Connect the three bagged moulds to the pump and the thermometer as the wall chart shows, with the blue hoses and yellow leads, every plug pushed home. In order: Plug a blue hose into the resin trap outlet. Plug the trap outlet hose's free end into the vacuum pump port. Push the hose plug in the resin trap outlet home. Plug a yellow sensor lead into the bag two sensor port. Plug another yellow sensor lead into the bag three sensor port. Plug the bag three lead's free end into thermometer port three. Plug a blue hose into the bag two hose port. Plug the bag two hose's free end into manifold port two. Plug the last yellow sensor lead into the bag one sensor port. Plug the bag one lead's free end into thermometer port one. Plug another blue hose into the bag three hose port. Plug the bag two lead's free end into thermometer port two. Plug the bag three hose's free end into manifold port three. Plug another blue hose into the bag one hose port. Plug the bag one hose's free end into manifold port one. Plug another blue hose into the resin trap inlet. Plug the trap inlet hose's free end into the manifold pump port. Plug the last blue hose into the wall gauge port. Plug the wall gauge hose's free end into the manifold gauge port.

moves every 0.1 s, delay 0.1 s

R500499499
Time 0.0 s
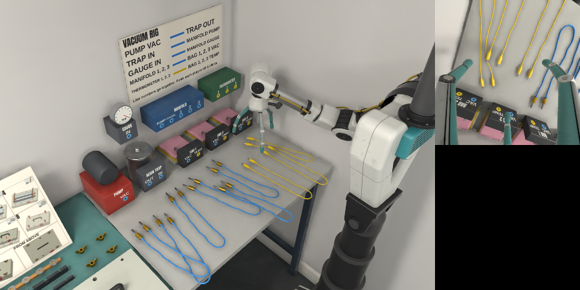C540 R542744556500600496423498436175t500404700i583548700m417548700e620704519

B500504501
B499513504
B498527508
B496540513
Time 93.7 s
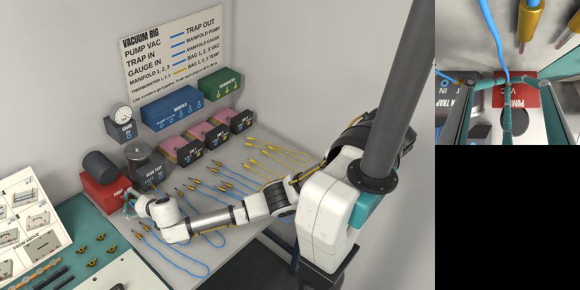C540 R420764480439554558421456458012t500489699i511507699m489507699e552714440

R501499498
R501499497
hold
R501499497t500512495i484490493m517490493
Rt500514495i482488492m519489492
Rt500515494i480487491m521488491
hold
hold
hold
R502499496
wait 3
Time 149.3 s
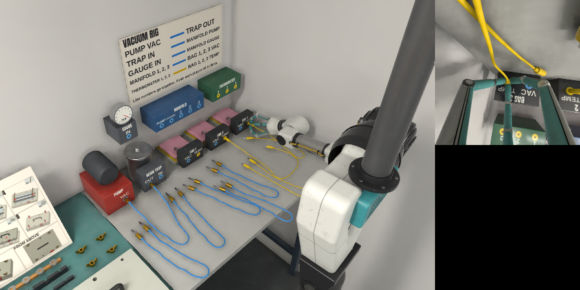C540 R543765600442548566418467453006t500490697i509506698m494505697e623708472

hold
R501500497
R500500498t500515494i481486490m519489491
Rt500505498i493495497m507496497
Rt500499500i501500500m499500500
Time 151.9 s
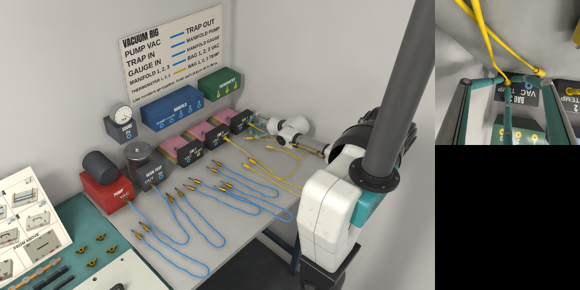C540 R543765599443548566418467453021t500483699i515509699m486509698e623708472

R505480491497499499500e517491503
R506480489495498498500i501501500m499501500e521487505
R506483487494498498500t500499500m499500500e523484508
R503489484492497497500e522482511
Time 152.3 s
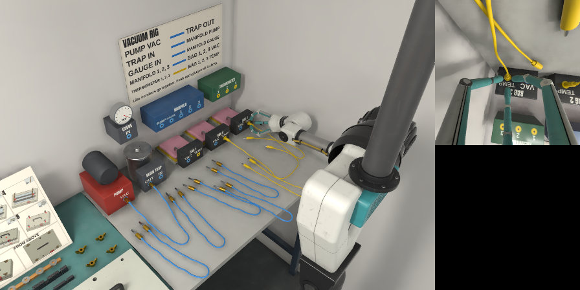C540 R544760597443551564418466454025t500481700i516510700m484510699e627707471

R499494480490496496500e520480513
R495497476488495495500t500499500i501500500m499501500e516479516
R492500474486494494500e512478517
R493502476487495494500e508480516
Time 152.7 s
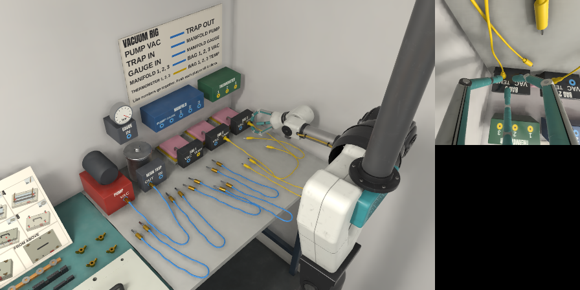C540 R545758592443559556419465454026t500480700i517510700m483510699e634702474

R496504480489495495500
R500506486492497496500
R501507490494497498500
R501505494
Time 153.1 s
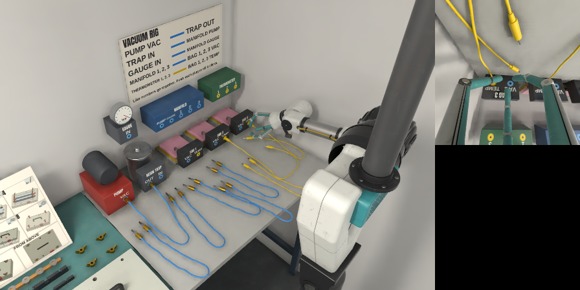C540 R543760585444569545419464455028t500480700i517510700m483510699e637696478

R501503496
hold
hold
hold
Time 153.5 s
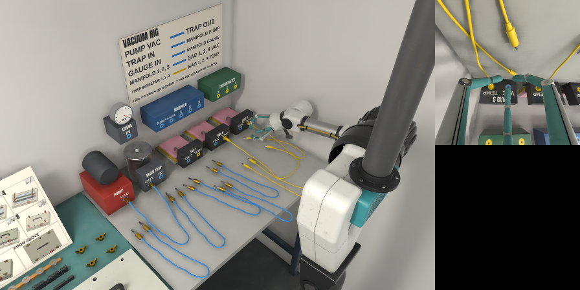C540 R544762583444571542419463454028t500480700i517510700m483510699e637695479

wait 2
R500500499
R500503499
R500506500
R500508500499500499500
R500509500
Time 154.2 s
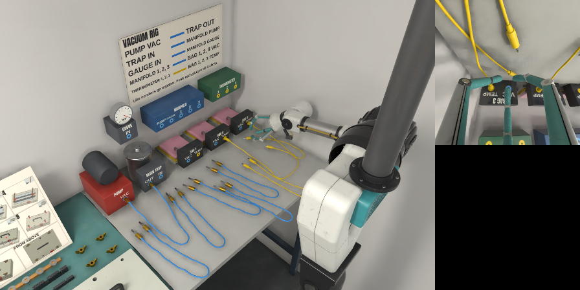C540 R544763583444571542419463454028t500480700i517510700m483510699e636696479

R500509499
R499509496
R498506494
R496503491
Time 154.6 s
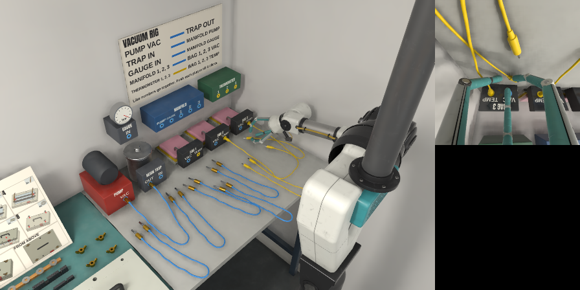C540 R544767584444572541419463455028t500480700i517510700m483510699e634696479

R495501489
R495500488
R495500488
R496500490
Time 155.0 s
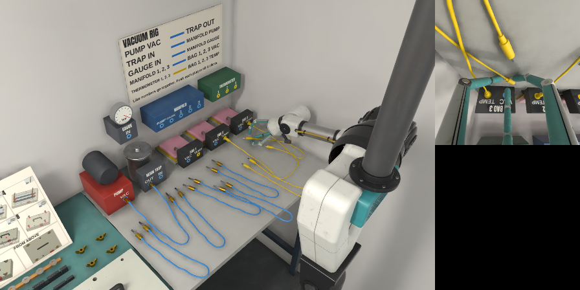C540 R542768581444572541419463455028t500480700i517510700m483510699e635698478

R497500492
R498500494
hold
Rt500499500
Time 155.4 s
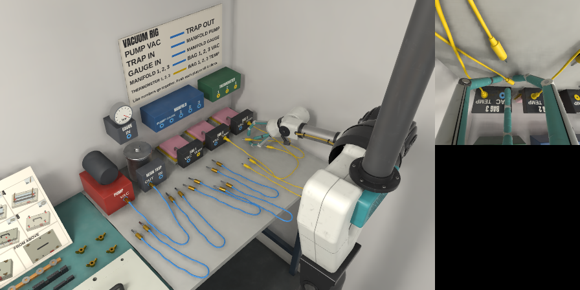C540 R541768579444572541419463455027t500480699i517510700m483510699e635699477

hold
hold
hold
R499499496500498500500
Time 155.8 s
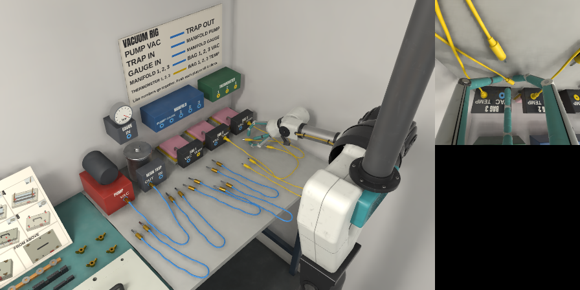C540 R541768579444572541419463455027t500480699i517510700m483510699e635699476

R499499494500495500500
R499499492500492500500
R498499490500489500500
R497499489500487500500
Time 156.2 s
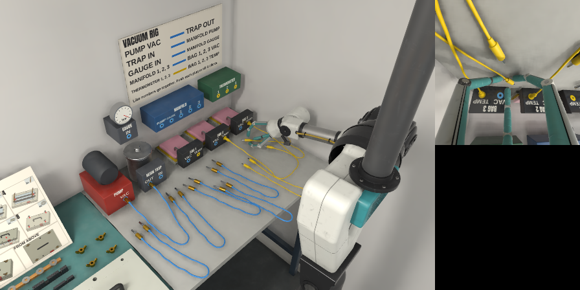C540 R541768578443572539421463451028t500480699i517510699m483510699e636697477

R496499488500486500500t500499501
R496499489499486500500
R497499489499487500500
R497499490499489500500
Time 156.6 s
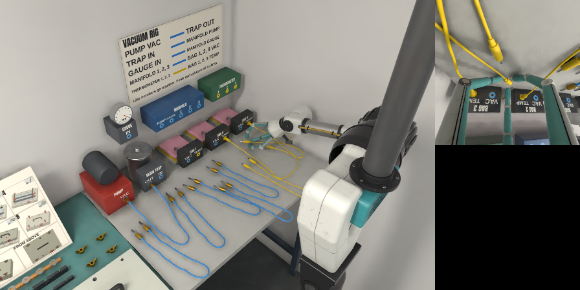C540 R540768574437572531429463440028t500480700i517510699m483510699e638692481

R497499491499492500500
hold
R499499496500498500500t500499500
hold
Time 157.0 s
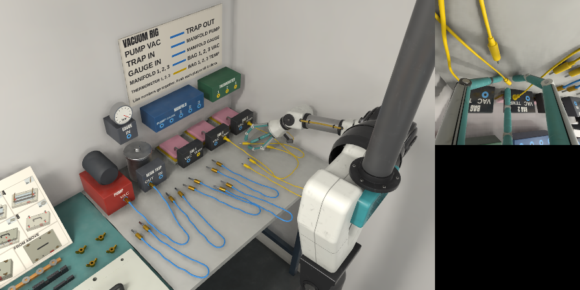C540 R539768572435572523435463433028t500480700i517510699m483510699e639689484

hold
Rt500499500
hold
R499499499500499500500
R499499499500498500500
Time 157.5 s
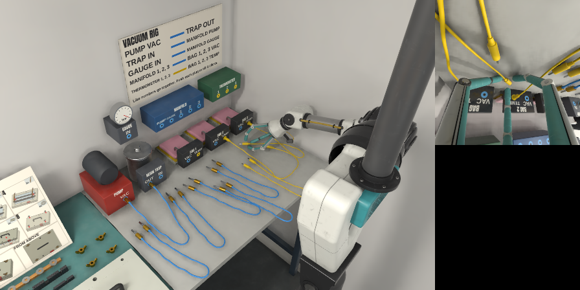C540 R539768571434572523436463433028t500479699i517510699m483510699e639689484

R498499500501496499500t500501500m500499500
R496499501502494499500
R495499502503492498500t500502499i497498499m503498499
R494499502504491498500t500506498i491495497m509495497
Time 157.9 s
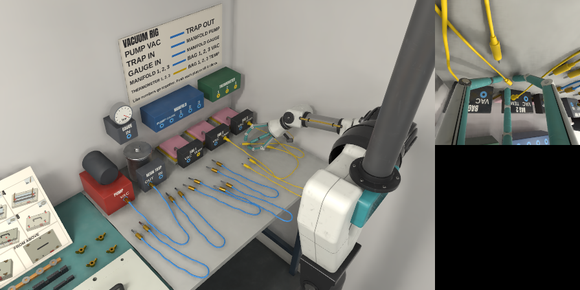C540 R539768572434572521438464430027t500481699i517510699m482510699e637689485

R494499502504490498500t500508497i489493496m511494496
R493498502504490498500t500508498i489494497m511494497
R494498502503492499500t500502500i497498500m503499500
R495498501503494499500t500494503i510506504m491505504
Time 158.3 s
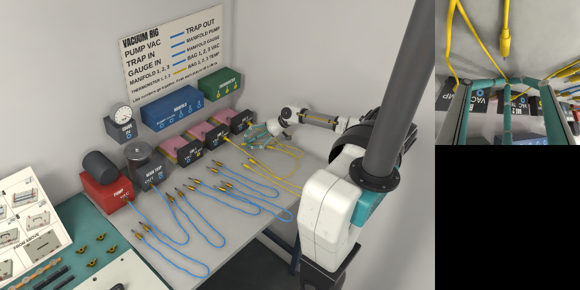C540 R537769573433573517446468422004t500489696i506503696m494503696e634689486

R496498499501496499500t500493503
Ri507504502
hold
R500499498i502501501
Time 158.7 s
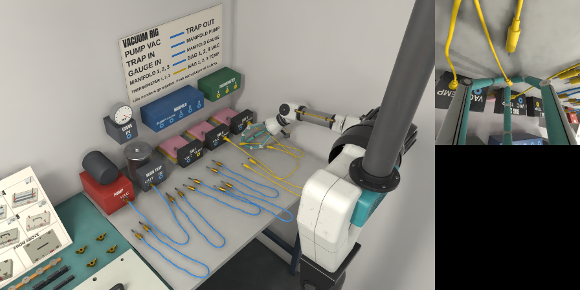C540 R535769573433573515450470419020t500483699i514508699m485508699e631689488

hold
Ri503501501
hold
Ri504501501
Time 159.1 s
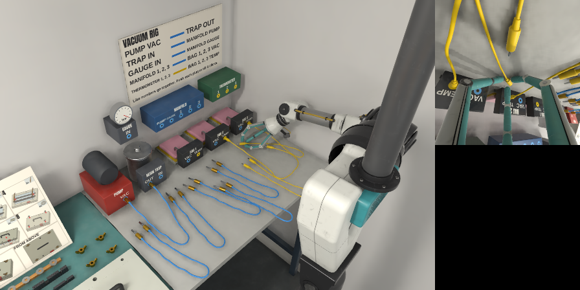C540 R535769573433573514450470419021t500483699i513509699m485508699e631689488

hold
R498499498501499500500
R497499498501497500500i505501501
R495499499501496500500
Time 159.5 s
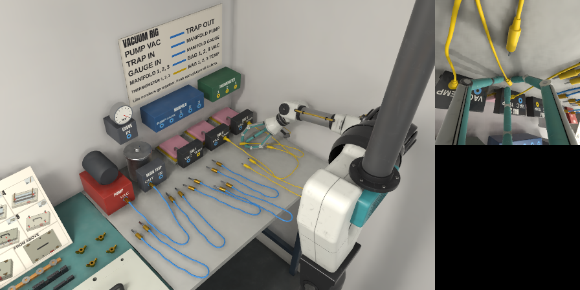C540 R535769573433573514450471418021t500483699i514509699m485508699e631689488

R493499499501495500500i505501502
R492499499500495501500
R493499499500496500500i505501502
R495499499500497500500i506501502
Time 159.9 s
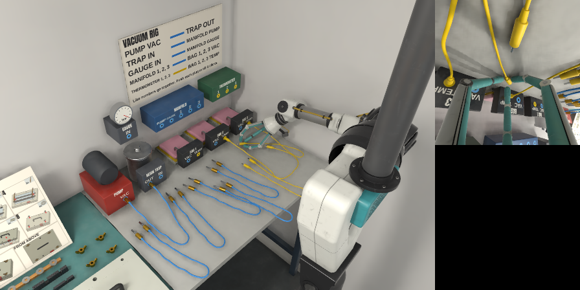C540 R533769573432573511455471416021t500483699i514508699m485508699e628689489

R496499499501498500500
hold
hold
hold
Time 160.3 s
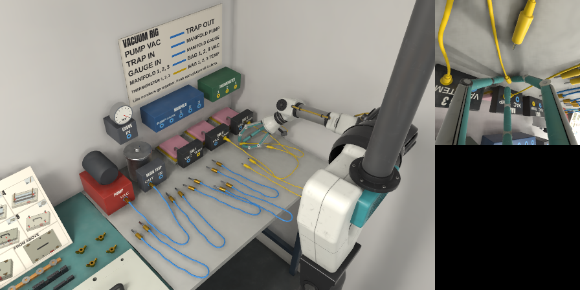C540 R532768573432573510457471414021t500483699i514508699m485508699e626689489

R499500498t500502500i502500501m502499500
R499501498t500504499i496497499m505497498
Rt500507498i492495497m509495497
R500501499t500506498i492495497m508496497
Ri496497499m504498499
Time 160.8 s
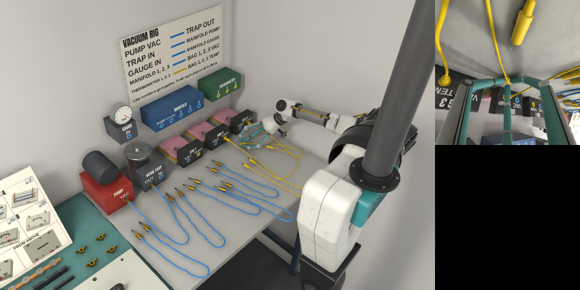C540 R532769573432573510457471414010t500487698i510507698m492504697e625690489

Rt500501500i499497500m499501501
Rt500502500m500500501
Rt500501500
Ri499496499
hold
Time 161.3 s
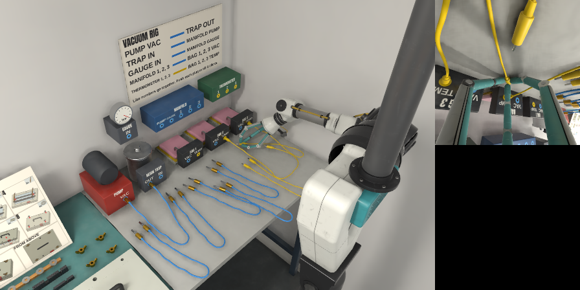C540 R532769573432573510457471414009t500487699i510507698m493504698e625690489

Rt500502500i498495499
Rt500503499i497495499m502499499
Rt500505499i495494499m504498499
Ri494493498
R500495498t500505499m504498499
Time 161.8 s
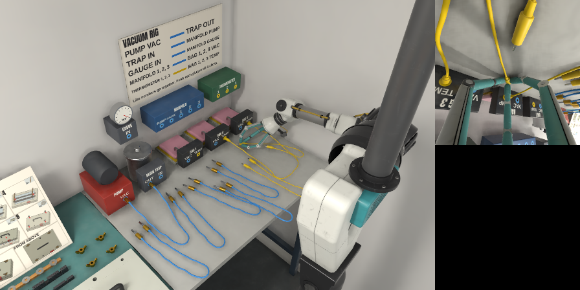C540 R532769573432573510457471414008t500488699i509507699m493504698e625690489

R500490498t500505498
R500482499500501500500
R500476498500504500500t500504499i497495498m499501500
R500473497500508500500t500503499i497494498
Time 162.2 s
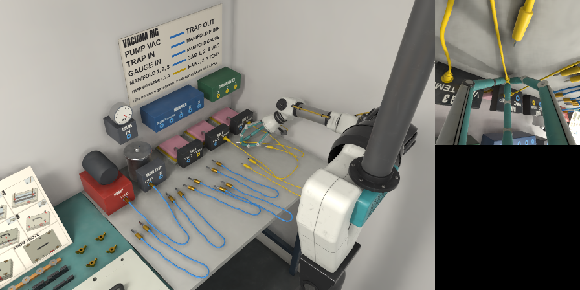C540 R532766573432573510457471415007t500488699i509507699m495503697e627689489

R500473496500513499500
R500474497500517499500t500503499i498495499
R500476497500519500500
R499477497500519500500
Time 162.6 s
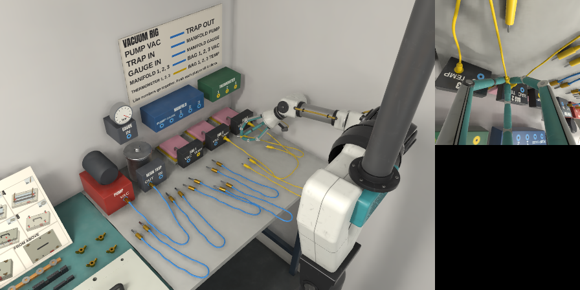C540 R532758574435574520444472422008t500487699i510506699m494504697e634686489

R500478498500519500500
R500479499500519500500
R500480500500520500500
R501479502500519500500
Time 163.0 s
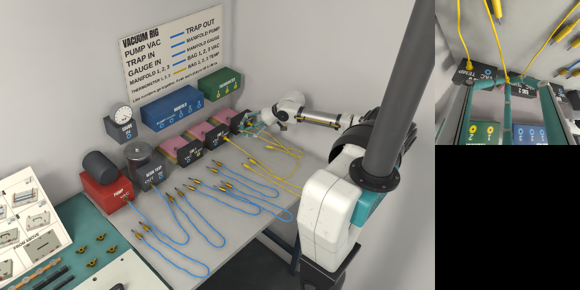C540 R532752574441574533429472436008t500487699i510506699m494504697e638686486

R501477503500518500500
R502475506500516500500
R503474511501514500500
R504473516501513500500
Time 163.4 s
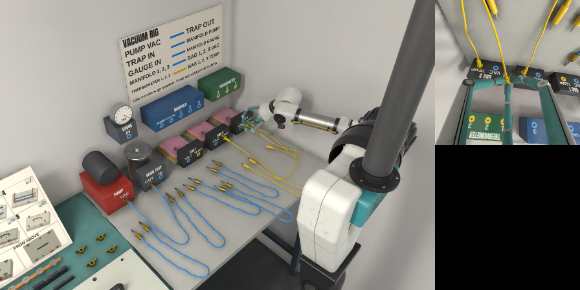C540 R533745577449574544417472452008t500487699i510506699m494504697e637691483

R505473521500512500500
R505473526500512500500
R504473529500511500500
R502474530500511499500
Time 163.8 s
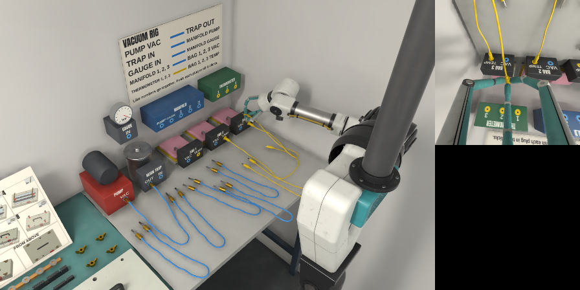C540 R535736585456574550411472464008t500487699i510506699m494504697e633691485

R501475531500511499500
R498477531501511499500
R496479530501511499500
R494482529500509500500
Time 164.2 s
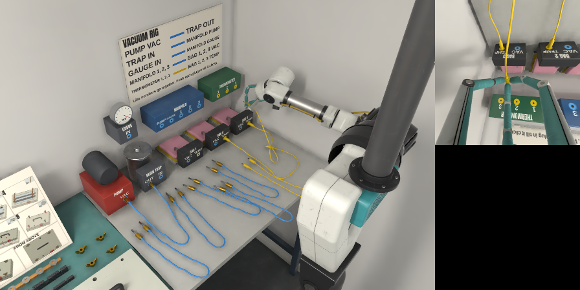C540 R535729596463575555407473475008t500487699i510506699m494504697e625689489

R491484528500506500500
R490487527500504500500
R489489525
R490491521501502500500
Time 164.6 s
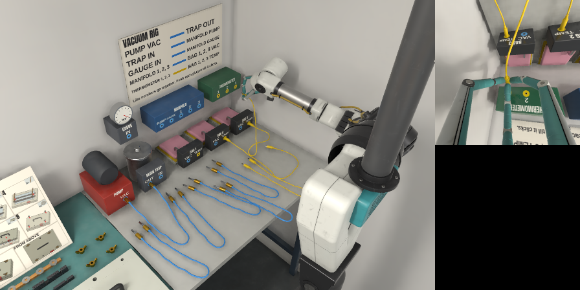C540 R532725606467575558406473482008t500487699i510506699m494504697e615688494

R491492516
R493494510
hold
hold
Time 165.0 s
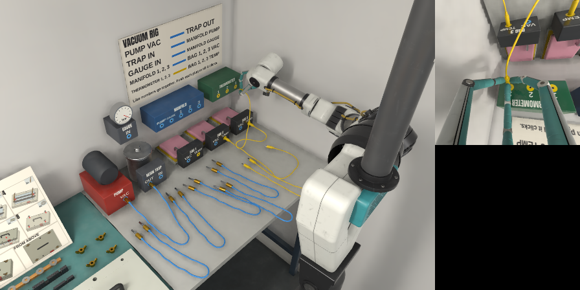C540 R529723612468574558405473483008t500487699i510506699m494504697e607685497

Rt500502500i496496498
hold
hold
hold
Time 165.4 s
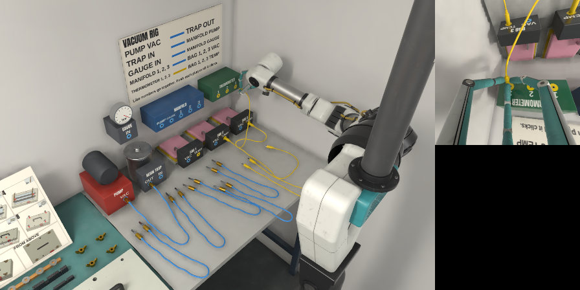C540 R529723612468574559405473483008t500487699i509506699m494504697e606685497

hold
R501499498
hold
hold
Rt500505498i497495498m501499500
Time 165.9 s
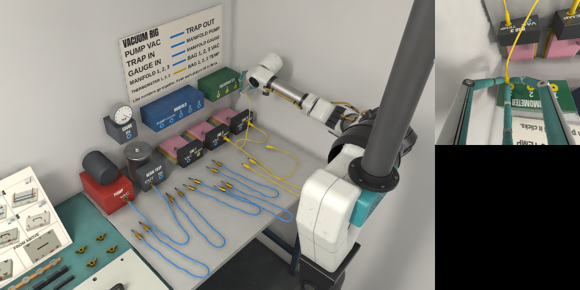C540 R529723612468574559405473483008t500487699i509506699m494504697e606685497

hold
hold
hold
R500498499500499499500
